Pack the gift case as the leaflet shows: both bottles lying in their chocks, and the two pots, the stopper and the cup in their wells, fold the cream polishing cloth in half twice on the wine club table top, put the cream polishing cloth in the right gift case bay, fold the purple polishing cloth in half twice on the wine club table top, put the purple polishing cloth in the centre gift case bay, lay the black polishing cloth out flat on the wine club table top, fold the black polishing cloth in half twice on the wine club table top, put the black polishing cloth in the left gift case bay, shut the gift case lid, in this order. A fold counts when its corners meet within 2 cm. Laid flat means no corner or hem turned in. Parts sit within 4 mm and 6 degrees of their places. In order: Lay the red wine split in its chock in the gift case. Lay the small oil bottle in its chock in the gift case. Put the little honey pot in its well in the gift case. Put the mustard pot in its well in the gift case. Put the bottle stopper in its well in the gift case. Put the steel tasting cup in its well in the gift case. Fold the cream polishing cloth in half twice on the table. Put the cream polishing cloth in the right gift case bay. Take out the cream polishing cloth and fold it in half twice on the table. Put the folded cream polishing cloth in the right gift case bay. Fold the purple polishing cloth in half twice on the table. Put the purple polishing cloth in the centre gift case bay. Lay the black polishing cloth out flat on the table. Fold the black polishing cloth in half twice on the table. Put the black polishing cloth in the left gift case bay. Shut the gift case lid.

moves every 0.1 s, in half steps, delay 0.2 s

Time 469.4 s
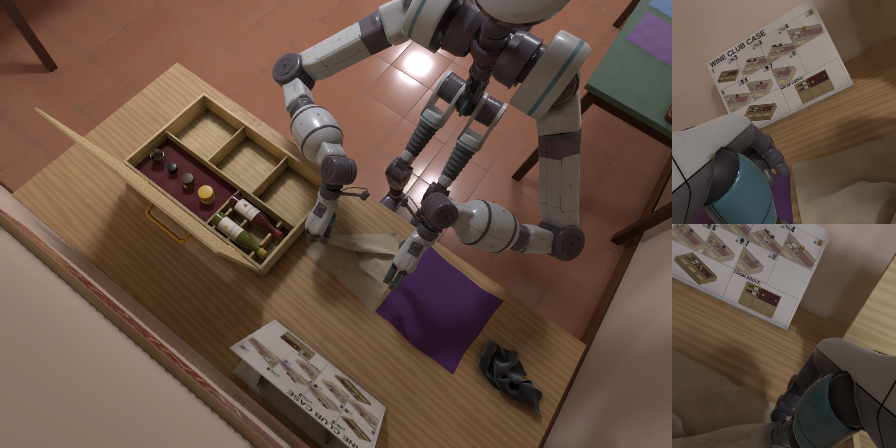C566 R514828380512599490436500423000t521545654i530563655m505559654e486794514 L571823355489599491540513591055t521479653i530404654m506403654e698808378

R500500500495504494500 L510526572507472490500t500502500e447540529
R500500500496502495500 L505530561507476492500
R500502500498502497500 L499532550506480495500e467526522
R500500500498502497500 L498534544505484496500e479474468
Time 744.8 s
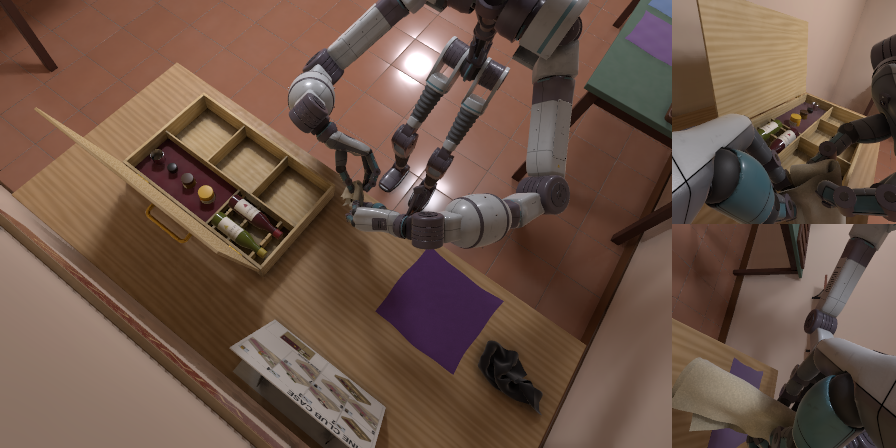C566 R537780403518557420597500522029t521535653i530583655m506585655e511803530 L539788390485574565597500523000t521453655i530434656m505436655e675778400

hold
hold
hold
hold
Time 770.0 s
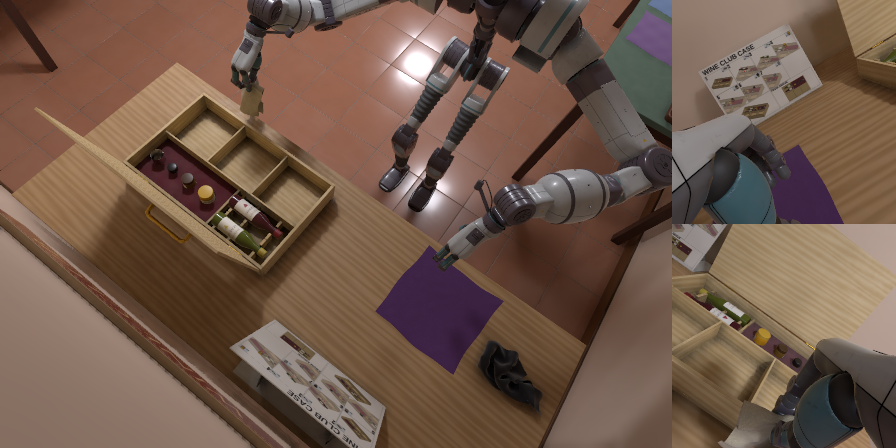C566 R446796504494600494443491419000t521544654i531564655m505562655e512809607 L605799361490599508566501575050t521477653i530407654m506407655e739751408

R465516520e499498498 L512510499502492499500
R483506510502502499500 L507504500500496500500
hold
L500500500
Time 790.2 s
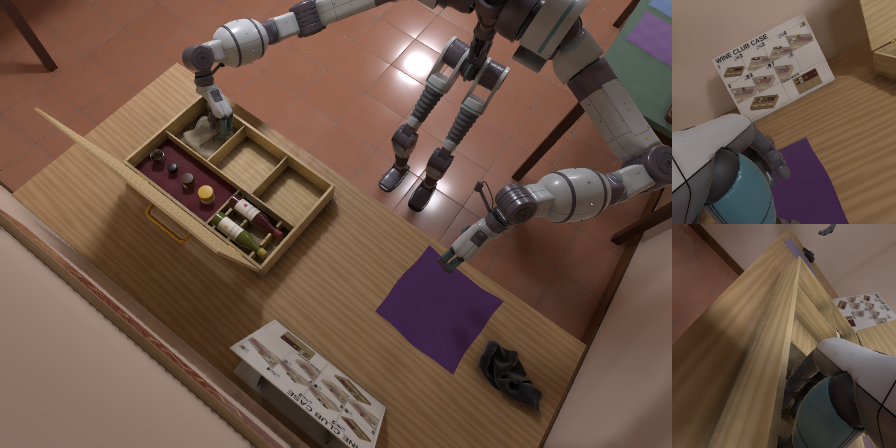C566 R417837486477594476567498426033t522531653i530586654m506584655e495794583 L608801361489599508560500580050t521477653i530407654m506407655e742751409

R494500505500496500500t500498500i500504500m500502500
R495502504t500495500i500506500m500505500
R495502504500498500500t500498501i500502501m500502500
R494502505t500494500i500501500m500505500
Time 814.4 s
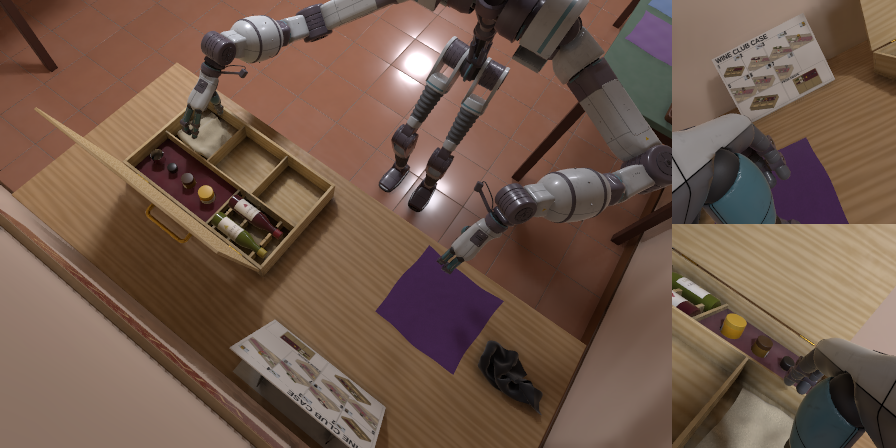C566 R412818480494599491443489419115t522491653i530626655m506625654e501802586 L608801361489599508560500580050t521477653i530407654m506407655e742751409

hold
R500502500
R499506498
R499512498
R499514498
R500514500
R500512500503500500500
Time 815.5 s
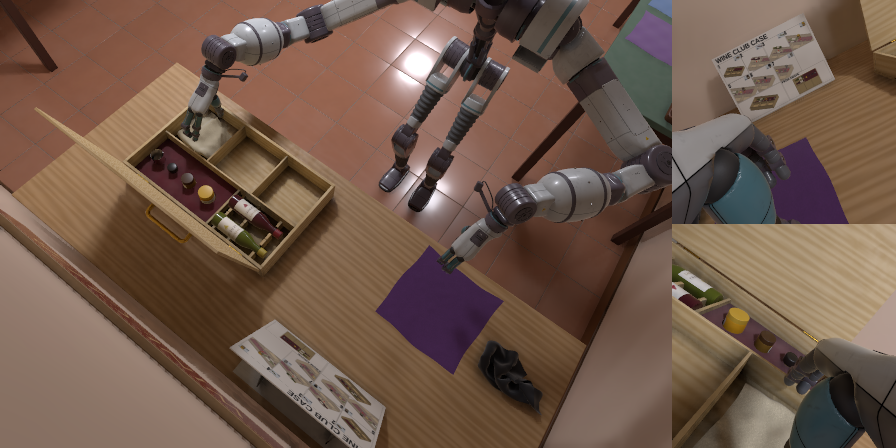C566 R411822480494599492443490418115t522491653i530626655m506625654e502803586 L608801361489599508560500580050t521477653i530407654m506407655e742751409

R500512500
R502512499
R502512499
R502514499
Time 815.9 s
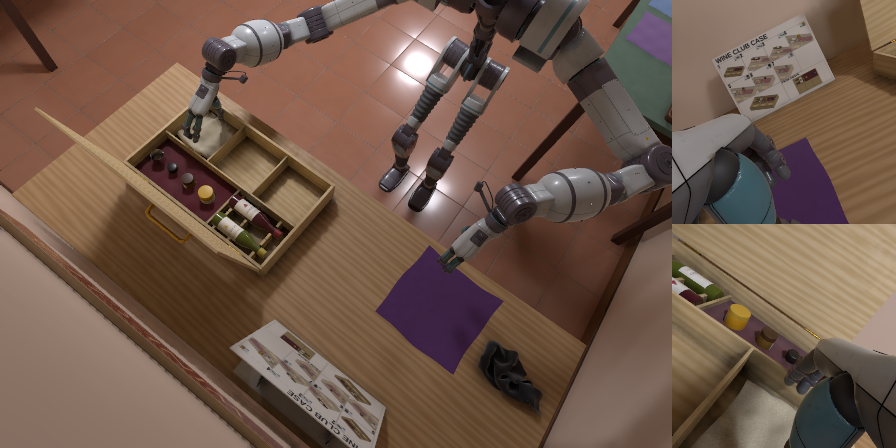C566 R411824480494599492443490418115t522491653i530626655m506625654e502804586 L608801361489599508560500580050t521477653i530407654m506407655e742751409

R500512500
R500514500
R500512500
R501512502
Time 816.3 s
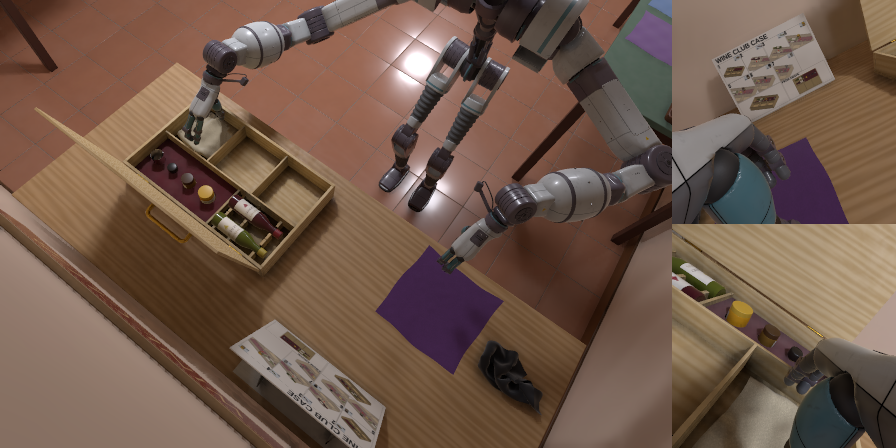C566 R411827480494599492443490418115t522491653i530626655m506625654e503805586 L608801361489599508560500580050t521477653i530407654m506407655e742751409

R500512503
R498512501502500499500
R500512500
R500512500
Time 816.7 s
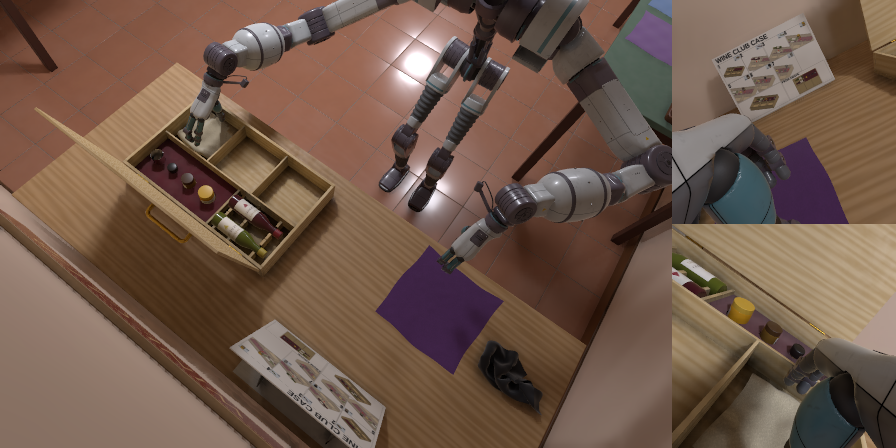C566 R411829480494599492443490418115t522491653i530626655m506625654e504805586 L608801361489599508560500580050t521477653i530407654m506407655e742751409

R501514502
R500512500
R500510500
R500512500
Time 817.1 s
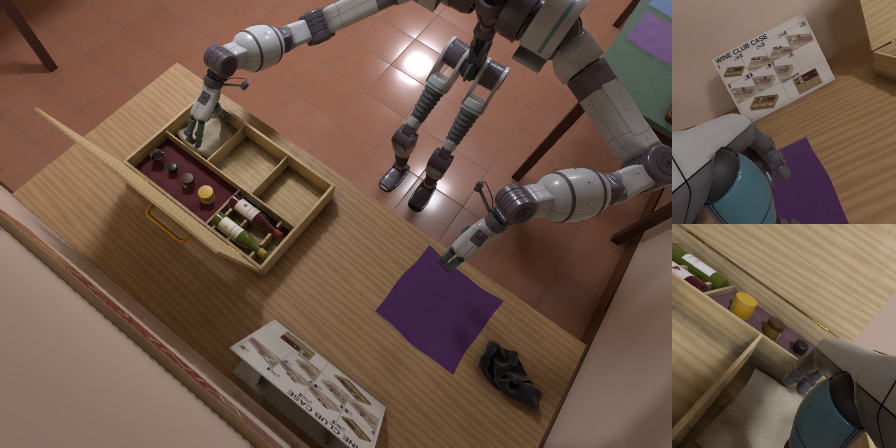C566 R411832480495600493443491418115t522491653i530626655m506625654e504806586 L608802361489599508560500580050t521477653i530407654m506407655e742751409

R498512501
R498510501
R500506500
hold
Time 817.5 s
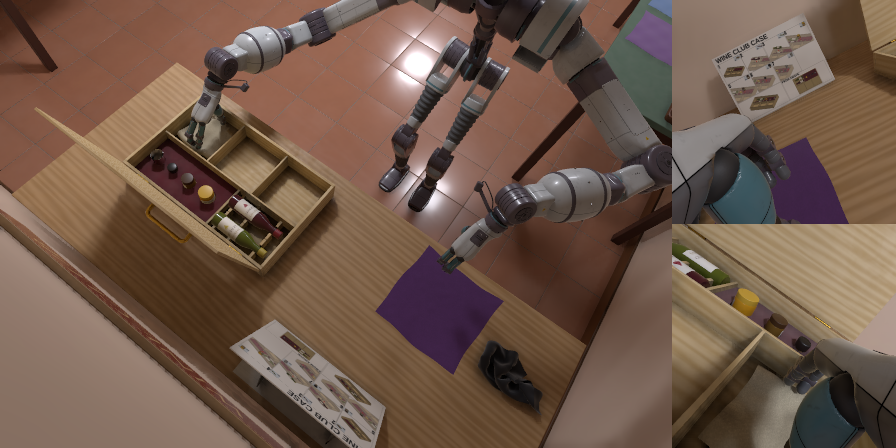C566 R411834480494600493443491418115t522491653i530626655m506625654e505807586 L608801361489599508560500580050t521477653i530407654m506407655e742751409

R500500500
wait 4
R500502500
hold
R500504500
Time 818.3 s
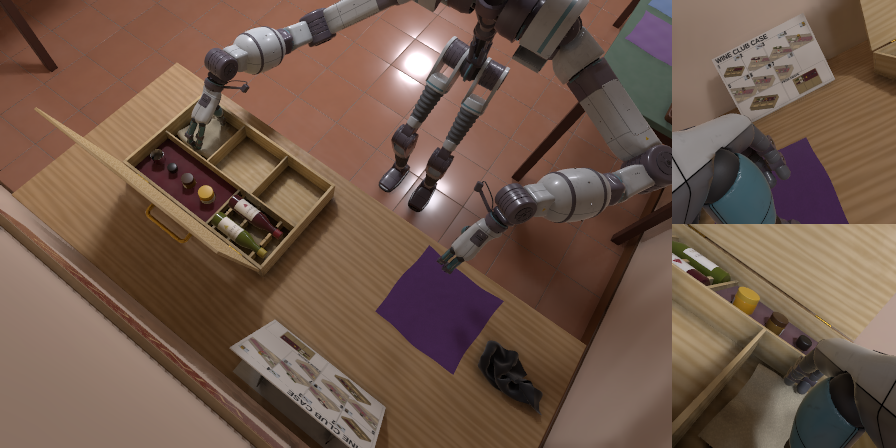C566 R411835480494600493443491418115t522491653i530626655m506625654e505807586 L608801361489599508560500580050t521477653i530407654m506407655e742751409

R500504500
R500504500
hold
R500504500
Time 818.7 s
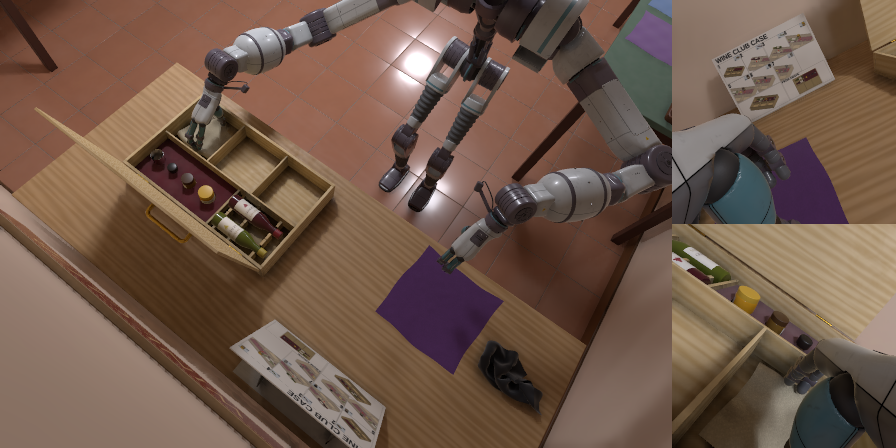C566 R411836480494600493443491418115t522491653i530626655m506625654e505807586 L608801361489599508560500580050t521477653i530407654m506407655e742751409

hold
R500504500
hold
hold
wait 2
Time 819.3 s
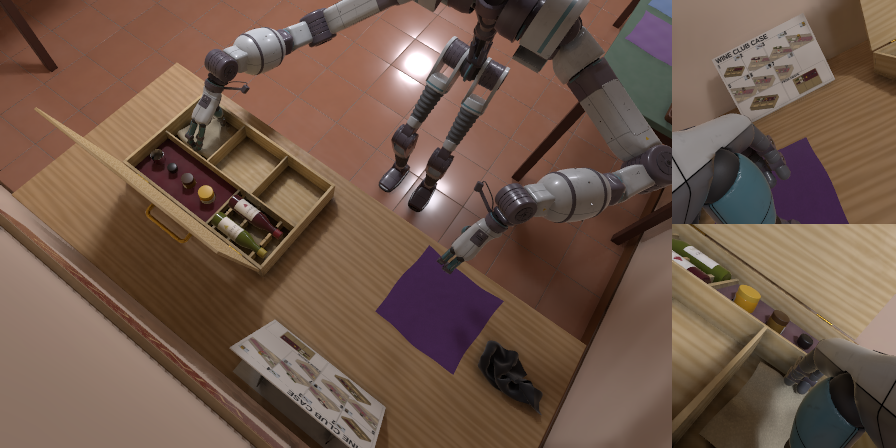C566 R411836480495600493443491418115t521491653i530626655m506625654e505807585 L608801361489599508560500580050t521477653i530407654m506407655e742751409

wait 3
R502504499500504500500
R503504498500508500500
R506502495498512501500
R506502495498514501500
R506504495498514501500
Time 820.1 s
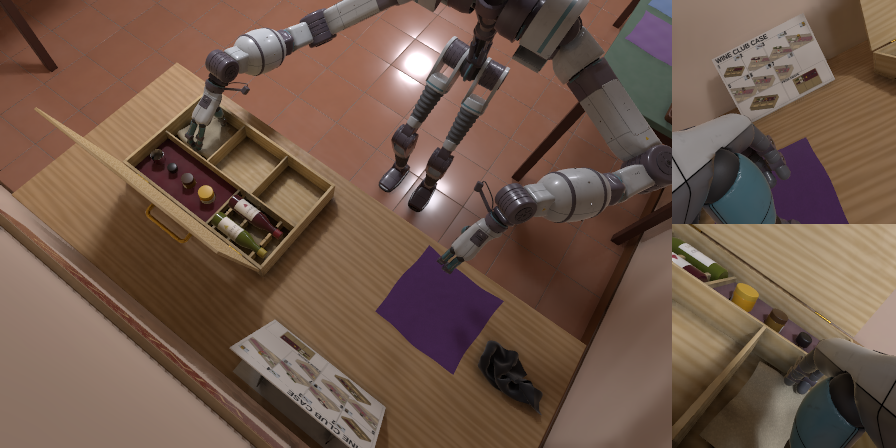C566 R412836480495600493440492420115t521491653i530626655m506625654e505807585 L608801361489599508560500580050t521477653i530407654m506407655e742751409

R506504495500514500500
R506504495500514500500
R506502495498512501500
R505502496498510501500t502501500
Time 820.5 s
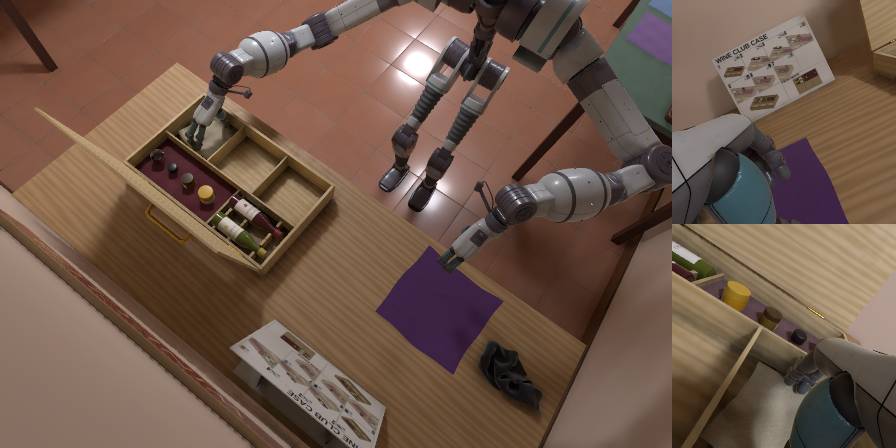C566 R413836479494600494433492427115t520490653i530626655m506625654e507809585 L608801361489599508560500580050t521477653i530407654m506407655e742751409

Rt502502500
hold
Rt502503501
Rt502504501
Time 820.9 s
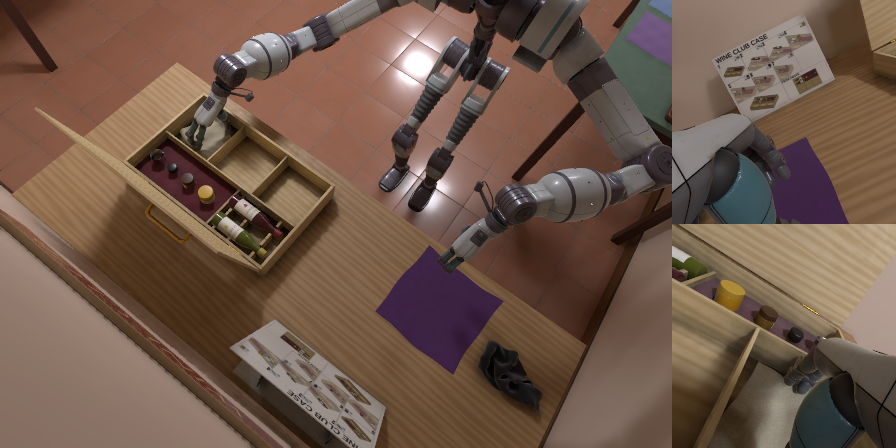C566 R413836479494600494429491430114t521491653i530626655m506625654e508811584 L608801361489599508560500580050t521477653i530407654m506407655e742751409

R500504500
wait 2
R499504498
hold
R500500500500500500500
R500496500
R499492498498502501500
R497488500t499499500
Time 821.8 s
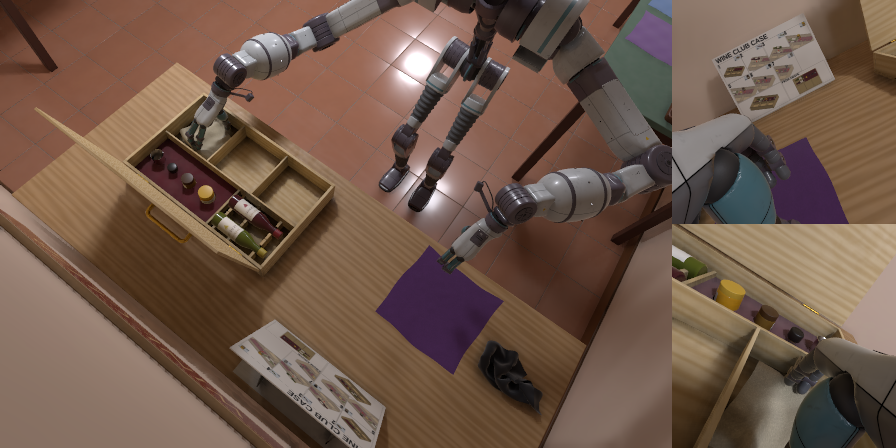C566 R414836479494600494429492430111t522494653i530626655m506625654e508811584 L608801361489599508560500580050t521477653i530407654m506407655e742751409

R500488500t499496500
R500488500
R500488500t499497500
R500488500
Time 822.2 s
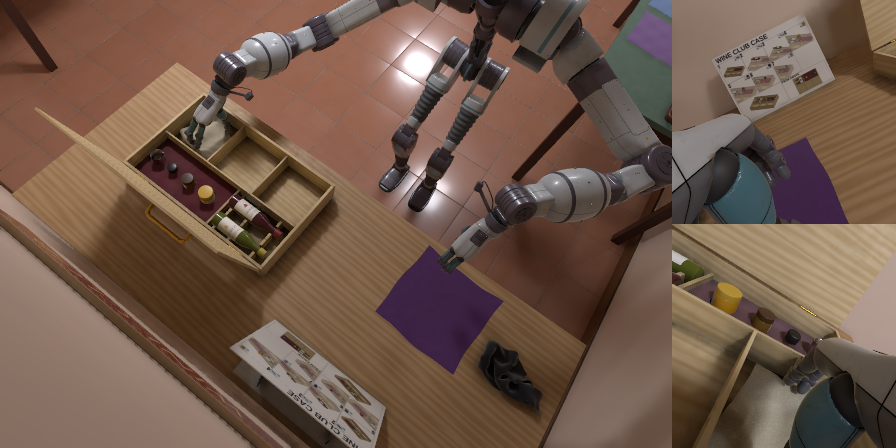C566 R413834479493600494428491431112t522493653i530626655m506625654e508811584 L608801361489599508560500580050t521477653i530407654m506407655e742751409

R502488496499504498500
R502492493498510497500t500502500i500498500m500499500
R502494489495514496500t500504501i500497501
R502498489495514496500t500501500i500499500
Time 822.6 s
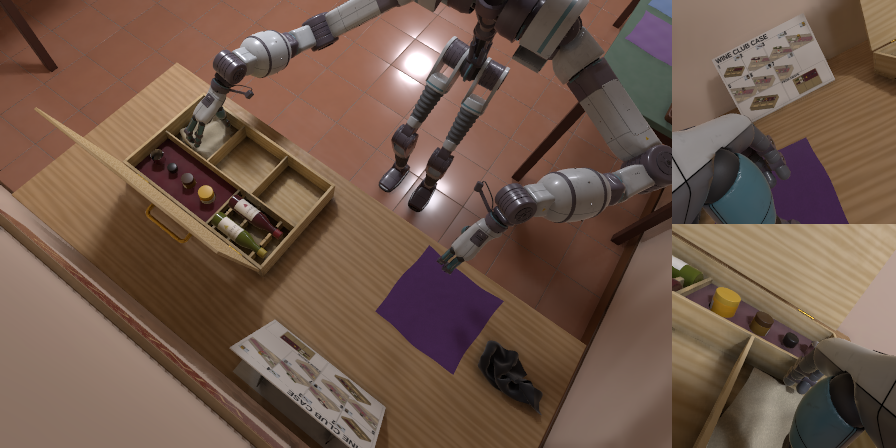C566 R414832479494600493427491432115t522490653i530626655m506625654e507810583 L608801361489599508560500580050t521477653i530407654m506407655e742751409

R503500488495514496500t500503501i500498500m500499500
R503500490498516497500t500497499i500501499
R505500489498516497500t500501500i500498500m500497500
R503498488495516496500t500505501i500497501
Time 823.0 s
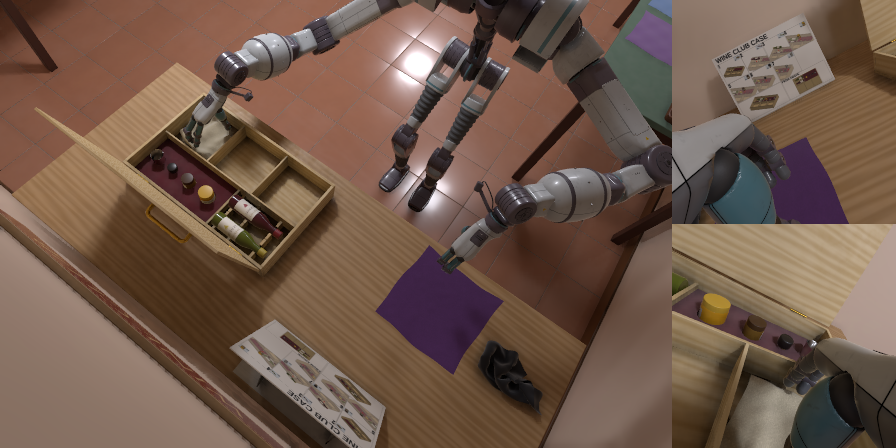C566 R414831476496599490421491440110t522493654i530623655m506624654e509812580 L608801361489599508560500580050t521477653i530407654m506407655e742751409

R502498489495514496500t500501500i500498500m500499500
R500498490495514496500t500502500i500498500m500499500
R502498489496516495500t500510502i500493501m500496500
R503500488496516495500t500500499i500500499m500497500
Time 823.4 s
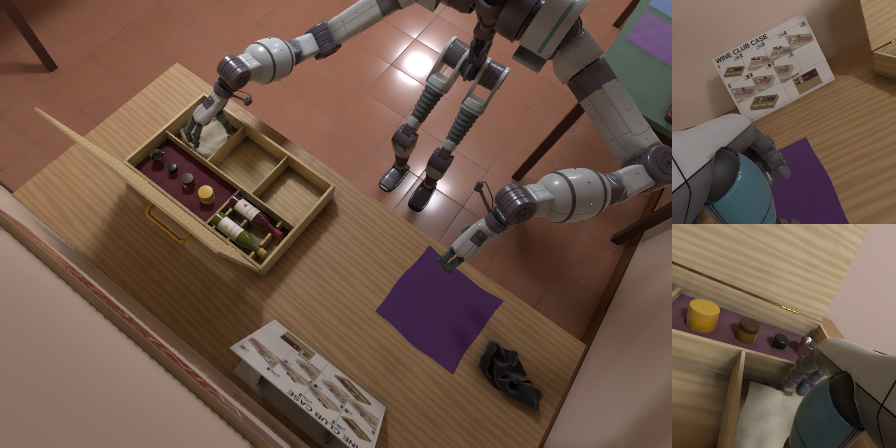C566 R415831474497599488414491449105t522496654i530620655m506622654e510814577 L608801361489599508560500580050t521477653i530407654m506407655e742751409

R502498489498514497500t500500499i500501499m500499500
R502500493497510500500t500508500i500495500m500496500
R502500496497508500500t500497499i500500499m500499500
Rt500499499i500501500
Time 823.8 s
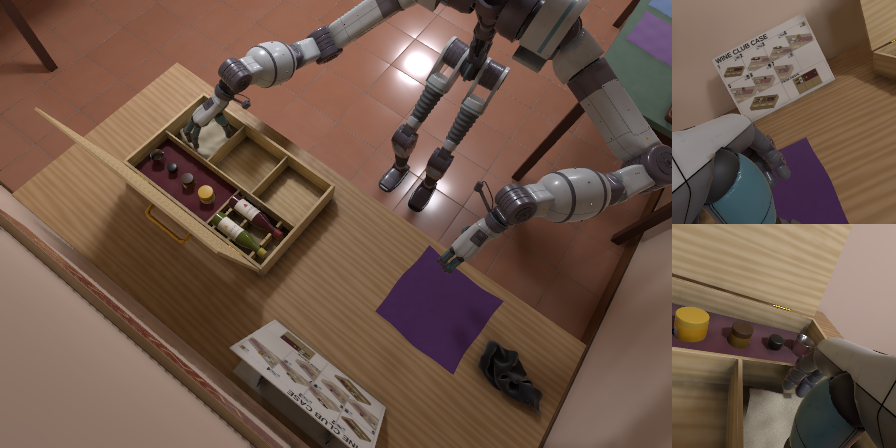C566 R415830472499599485409493459100t522498654i530618655m506619654e512815573 L608801361489599508560500580050t521477653i530407654m506407655e742751409

Ri500504500
Rm500501500
Rt500499500
hold
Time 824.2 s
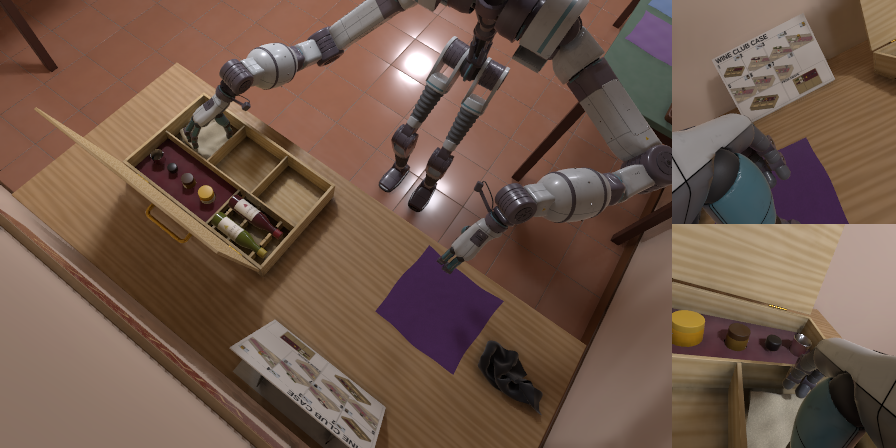C566 R415830471499599484408493462100t522498653i530619655m506618654e512816572 L608801361489599508560500580050t521477653i530407654m506407655e742751409

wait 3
R500504500
R500508500
R500512500502502499500
R500512500
R501512502
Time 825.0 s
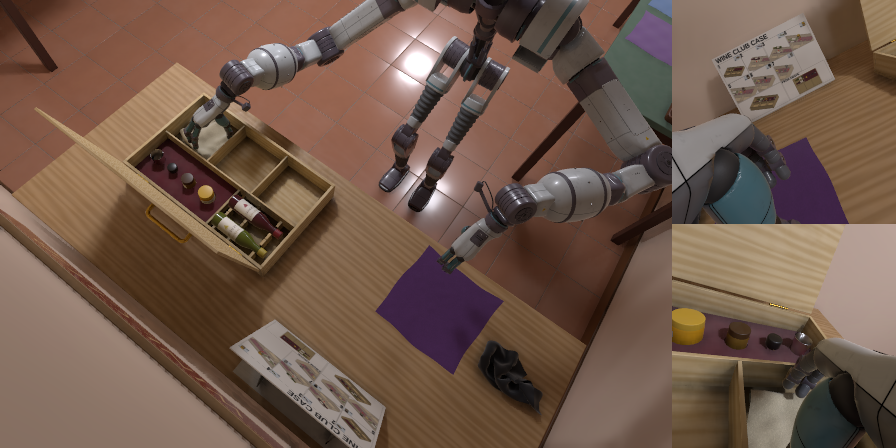C566 R415831471499599484408493462101t522497653i530619655m506618654e513816572 L608801361489599508560500580050t521477653i530407654m506407655e742751409

R500512503500502500500
R500512503
R498514501500502500500
R500514500
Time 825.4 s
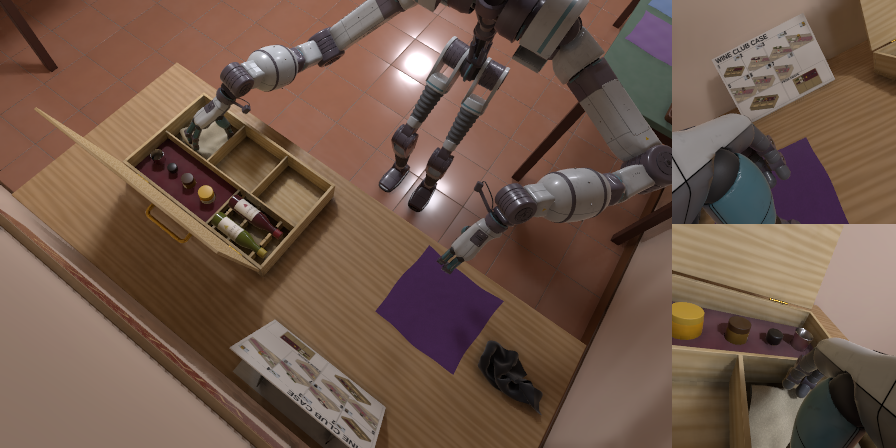C566 R415834471499599484407493464101t522497653i530619655m506618654e513817572 L608801361489599508560500580050t521477653i530407654m506407655e742751409

R500512500
hold
hold
hold
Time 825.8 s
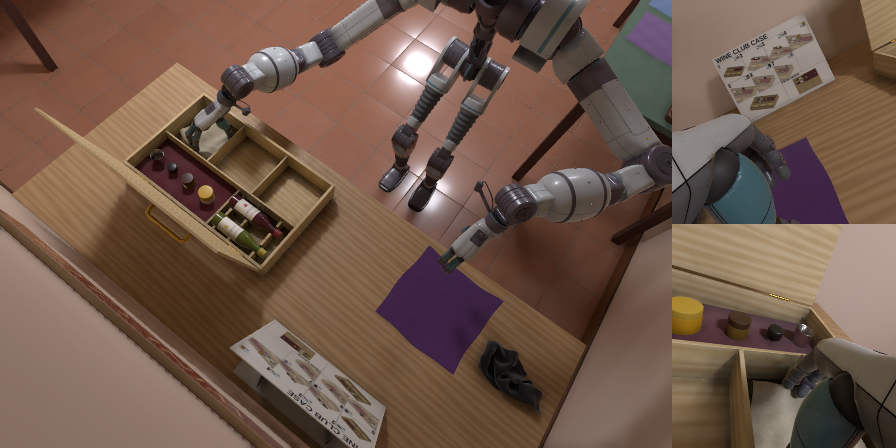C566 R415836472499599485407493464101t522497653i530619655m506618654e514818572 L608801361489599508560500580050t521477653i530407654m506407655e742751409

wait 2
R500502500
hold
R500504500
hold
R500504500
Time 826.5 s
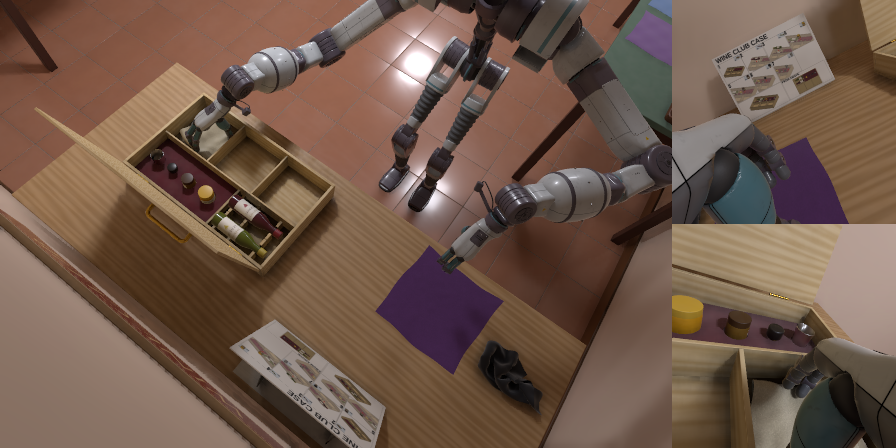C566 R415837472499599484407493464101t522497653i530619655m506618654e514818572 L608801361489599508560500580050t521477653i530407654m506407655e742751409

hold
hold
hold
R500502500
hold
Rt499501500
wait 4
R498502501500498500500
R500502503500494500500
R499502506501490502500
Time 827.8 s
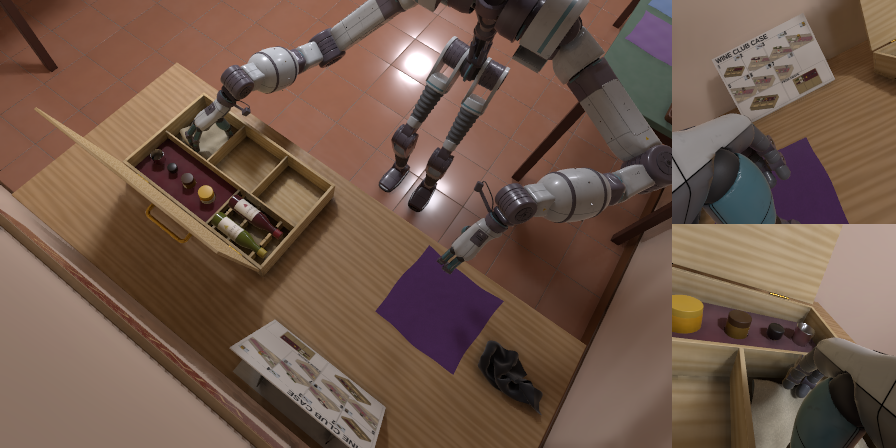C566 R415837472499599485407494464101t521498653i530619655m506618654e514818571 L608801361489599508560500580050t521477653i530407654m506407655e742751409

R498502507501490502500t499500501
R498502507500490500500
R498502507500490500500
R498502507498488501500t499499500i500501500
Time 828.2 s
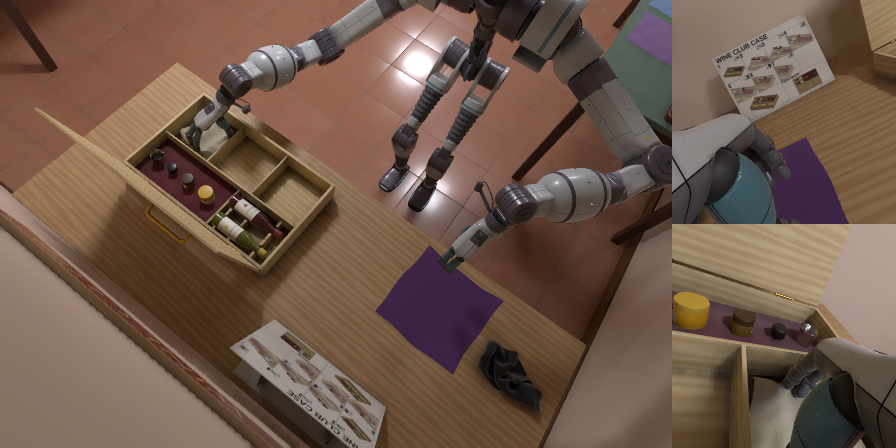C566 R415837473500599486409494459101t522497654i530619655m506618654e513817573 L608801361489599508560500580050t521477653i530407654m506407655e742751409

R498502507498488501500t500506500i500497500m500498500
R498502507500490500500t500513501i500492501m500495500
R498502507500490500500t500522501i500486501m500492500
R496504505500488500500t500516501i500490501
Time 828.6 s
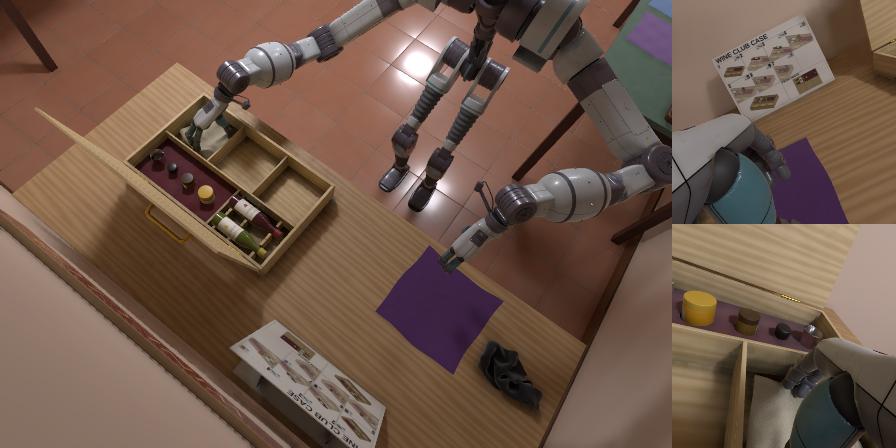C566 R415837474502599485413495452099t522498654i530618655m506617654e512816576 L608801361489599508560500580050t521477653i530407654m506407655e742751409

R496504505498488501500t499507500i500496500
R496504505498490501500t499499499m500497500
R498504507498490501500t498496499i500502499
R498502504500492500500
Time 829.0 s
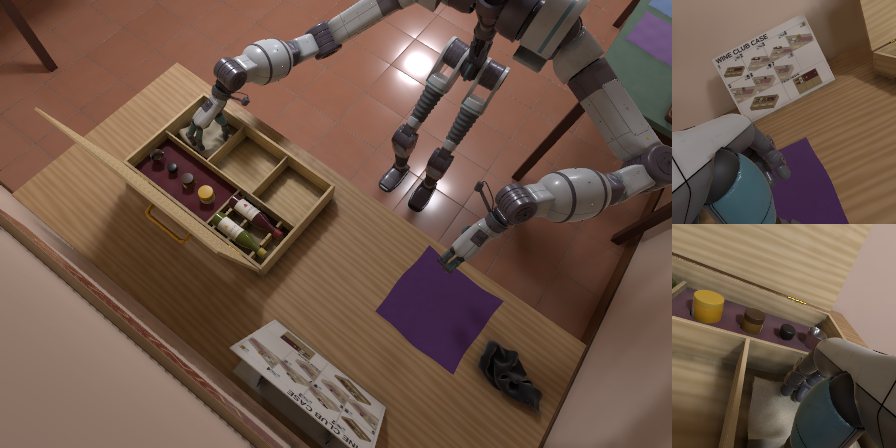C566 R415837475503599486417495445075t523514655i530607656m506610654e511814577 L608801361489599508560500580050t521477653i530407654m506407655e742751409

R498502504t498497499i500500499m500498500
R498502501m500498500
hold
Ri500499500m500497500
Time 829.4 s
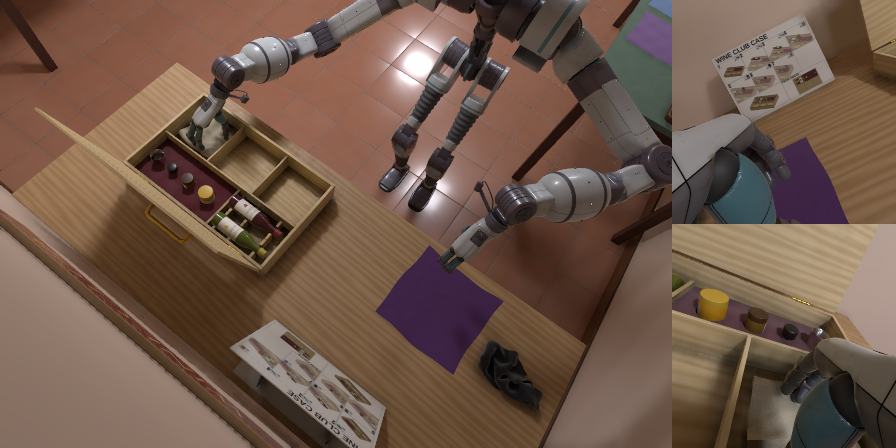C566 R415837476504599486419496442077t522510654i530608655m506608654e510813579 L608801361489599508560500580050t521477653i530407654m506407655e742751409

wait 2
R500498500i500499500
R500490500
R500480500
R497468500
R497462500500498500500t500498500i500501500m500503500
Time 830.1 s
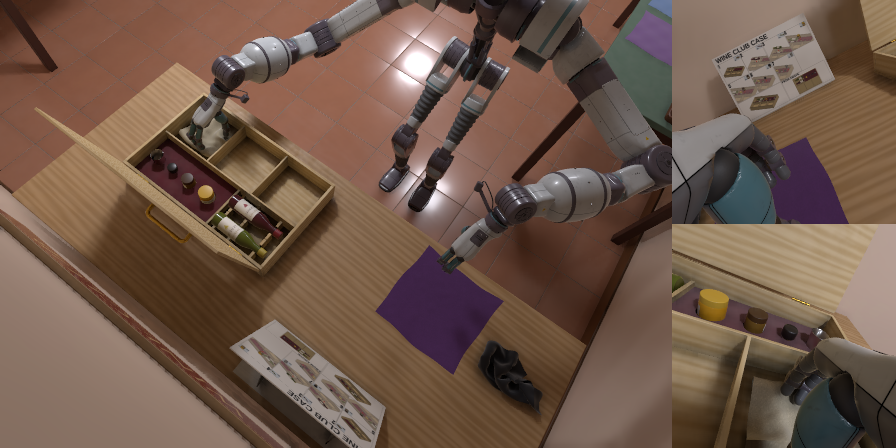C566 R415836476504599486419495442076t522510653i530606655m506605655e510813579 L608801361489599508560500580050t521477653i530407654m506407655e742751409

R496460498508492497500t500495500i500505500m500506500
R495464496515488494500t500492500i500508500m500510500
R491464494518484491500t500490500i500511500m500511500
R489468495518484491500t500492500
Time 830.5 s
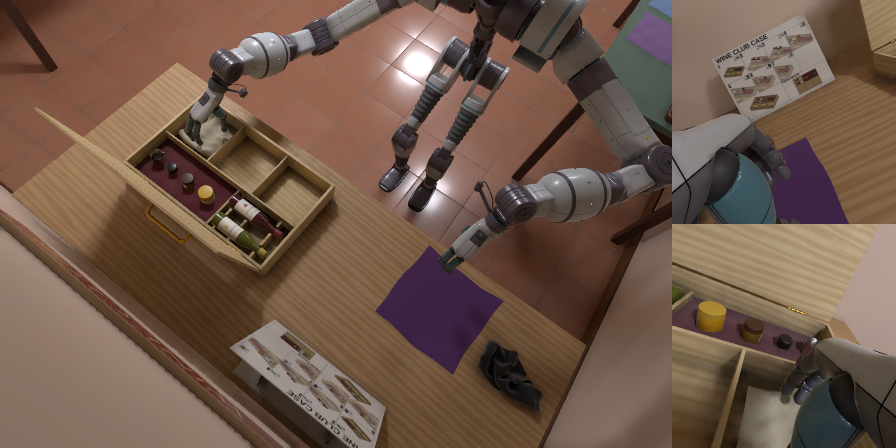C566 R414829476505599488420496440079t521508653i530608655m506607655e507810578 L608801361489599508560500580050t521477653i530407654m506407655e742751409

R488468494518484491500
R491468494518484491500
R491466494518484491500
R492466496518484491500
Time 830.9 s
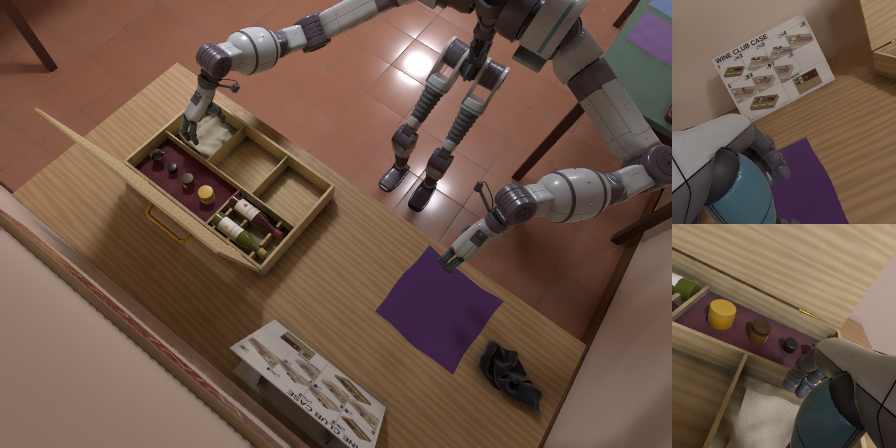C566 R412823475511599502428509432100t521498653i530618655m506618655e499800572 L608801361489599508560500580050t521477653i530407654m506407655e742751409

R491468494518484491500
R491468494517484493500
R494476495512488493500
R496482498509492496500
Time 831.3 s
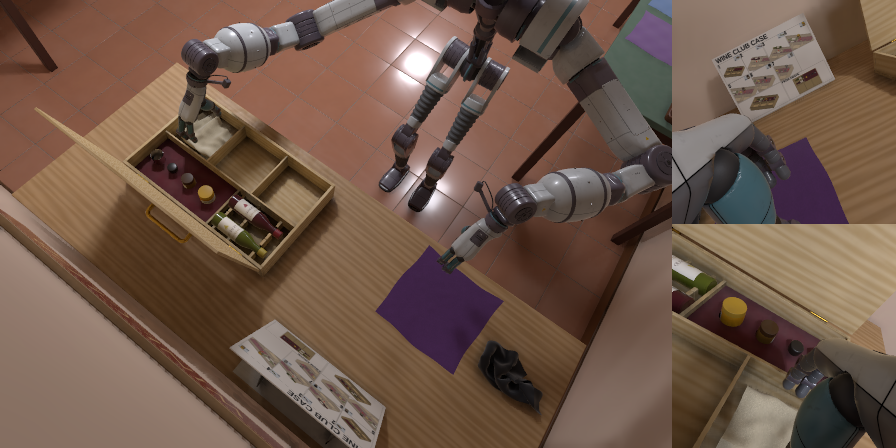C566 R411816475516597516437523426101t521497653i530618655m506618655e492790563 L608801361489599508560500580050t521477653i530407654m506407655e742751409

R497492500
R497494500502498499500
hold
R500500500
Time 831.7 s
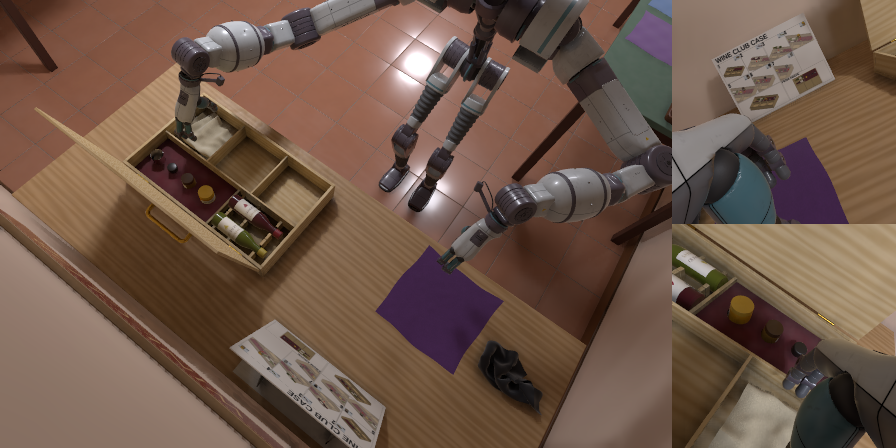C566 R410811475518595524443530424101t521497653i530618655m506618655e490784558 L608802361489599508560500580050t521477653i530407654m506407655e742751409

hold
hold
R500500500499492506500t500501500i500499500m500499500
R500502500499484508500t500504500i500498500
R501502502499476513500t500516501i500490501m500494500
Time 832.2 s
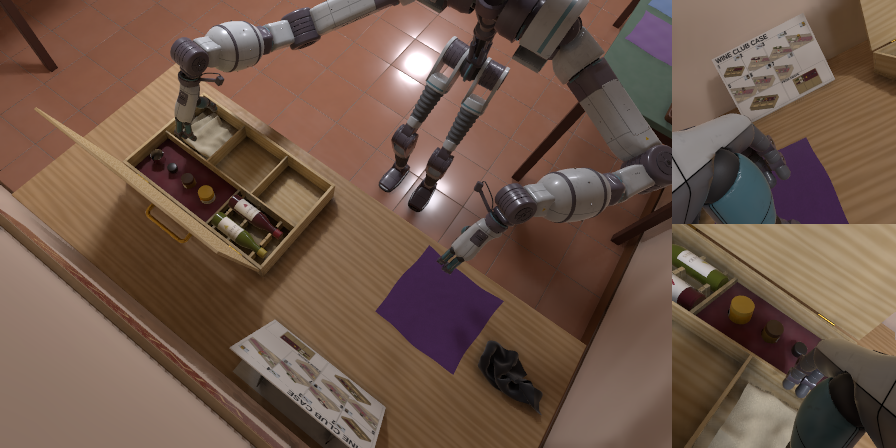C566 R410812475518595525443531424101t521497653i530618655m506618655e490784558 L608801361489599508560500580050t521477653i530407654m506407655e742751409

R503502500498472514500t500501500i500498500m500497500
R503500500497470517500t500501500i500497500m500495500
R503500500496468518500t500500499i500499499m500495500
R501502502496468515500t500502499
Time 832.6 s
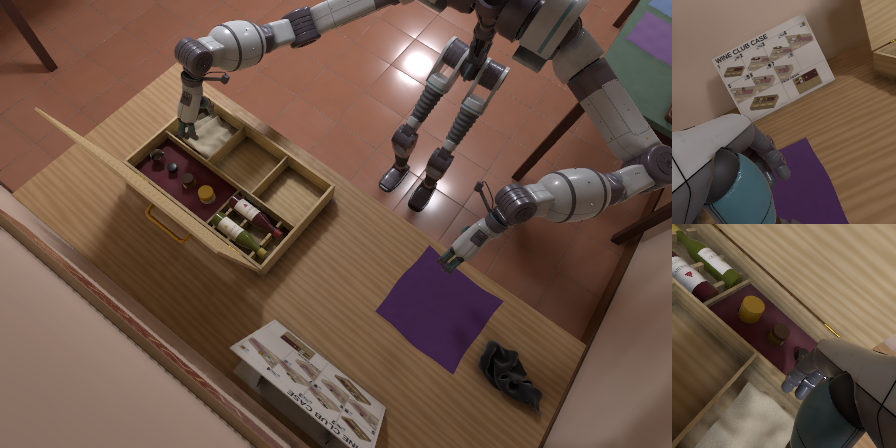C566 R410812475506596526453526415086t521507654i530612655m506614655e490786561 L608801361489599508560500580050t521477653i530407654m506407655e742751409

R501502502496468515500t500503500i500497500m500495500
R501502502496468515500t500504500i500495500m500495500
R503502500497470517500t500505500i500495500m500495500
R501502502497470517500t500504500i500496500m500495500
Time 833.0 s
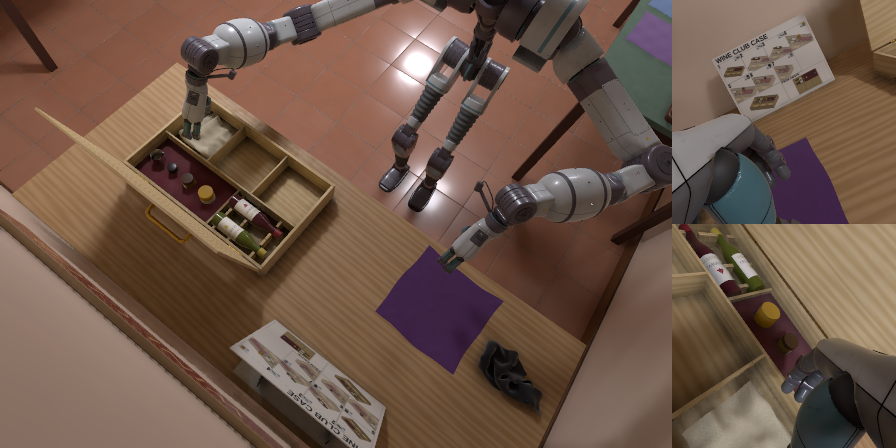C566 R409812475489597523471519406084t521506653i530611655m506609655e491788567 L608801361489599508560500580050t521477653i530407654m506407655e742751409

R501504502497468517500t500504500i500495500m500495500
R500504503496468515500t500504500i500495500m500495500
R501506502496468515500t500504500i500495500m500495500
R498508501495468511500t500504500i500495500m500496500
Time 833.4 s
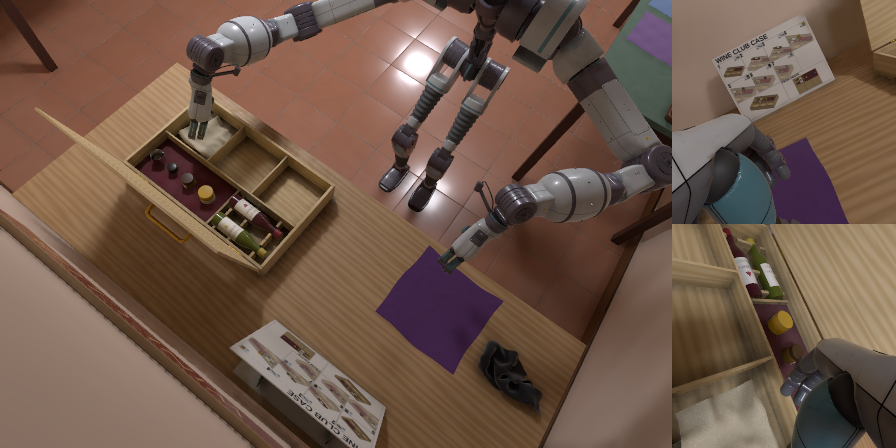C566 R409812475472595517491515402073t521511653i530605655m506603655e491789573 L608801361489599508560500580050t521477653i530407654m506407655e742751409

R497512500495468506500t500504500i500495500m500496500
R495514496494468499500t500504500i500496500
R492520493495466494500t500504500i500496500m500497500
R491522492495466489500t500504500
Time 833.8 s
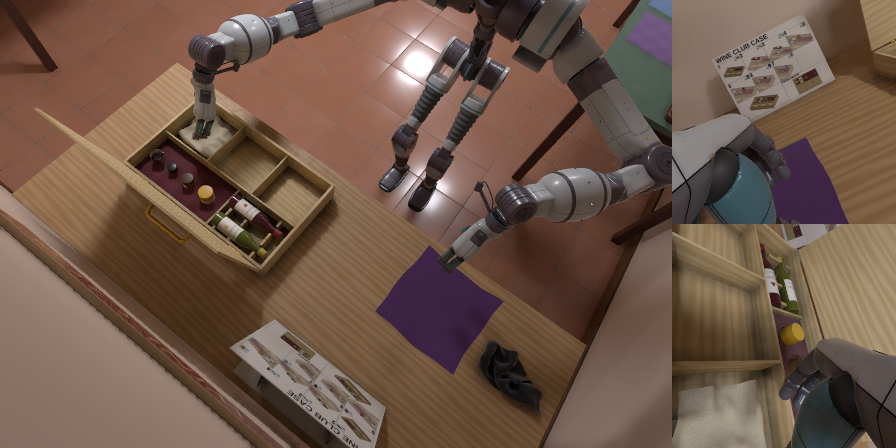C566 R408814475462592507512512402062t521516653i530599655m506598655e492790577 L608801361489599508560500580050t521477653i530407654m506407655e742751409

R491522492495466489500t500504500i500497500
R491522492496466491500t501515498i500490499m500494499
R491522492496466491500t500501500i500497500m500497500
R490522490496466491500t500499500m500499500
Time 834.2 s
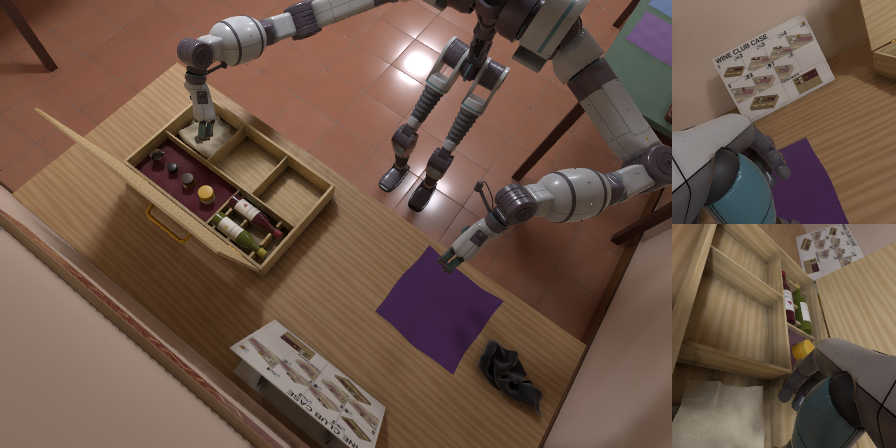C566 R407818473467594494536507407054t522520653i530595655m506595655e491788572 L608802361489599508560500580050t521477653i530407654m506407655e742751409

R488522491494466492500t500501500i500498500m500498500
R488522491494466492500t499500500i500499500m500499500
R490520493497468492500t500502500i500498500
R492514493498474494500t500508499i500495499m500497499
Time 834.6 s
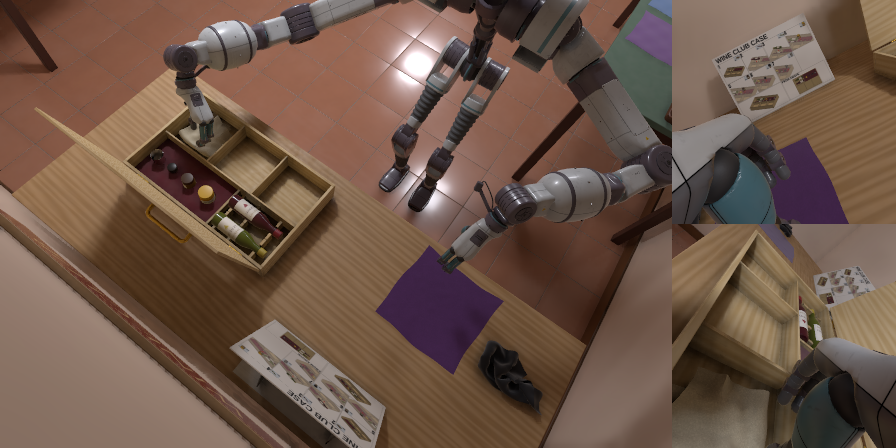C566 R405823470476595483559500419047t522524653i530591655m506592654e488783562 L608801361489599508560500580050t521477653i530407654m506407655e742751409

R496508495499482496500t500501500i500499500m500499500
R499504498i500502500
hold
hold
